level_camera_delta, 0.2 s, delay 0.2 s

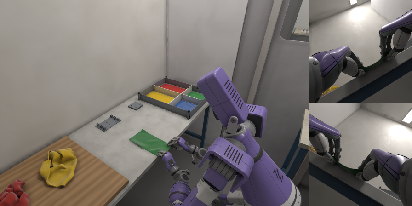R 84 946 978, -87 36 32, -34 -93 13, 0, tips 15 36 125, 21 50 126, 4 49 126, -13 47 122. L 23 947 898, -54 36 76, 21 93 -30, 0, tips 15 -38 125, 21 -52 126, 4 -53 126, -13 -47 122. Base. Camera 1760, -1 52 85, 100 2 0

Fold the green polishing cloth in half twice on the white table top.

R499496501500500498500t501518494i499489496m500495497r500500500 L498495503499500498500t502481494i499510496m500505497r500500500 B500500500
